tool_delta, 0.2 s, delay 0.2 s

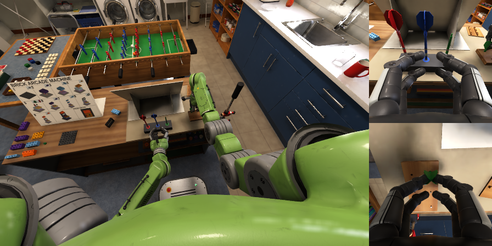R 71 715 522, 0 100 0, -19 0 98, 6, tips 19 -10 147, 18 12 147, -18 11 146, -18 -11 146. L -154 673 324, -17 34 92, 98 0 19, 20, tips 18 18 146, 18 -18 147, -18 -18 147, -18 18 147. Base. Camera 1544, 0 87 49, 100 0 0

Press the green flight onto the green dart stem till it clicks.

R500500498500500500501t500499499i500500499m500494500r500506500 L500500500500500500499t500500500i500500500m500500500r500500499 B500500500
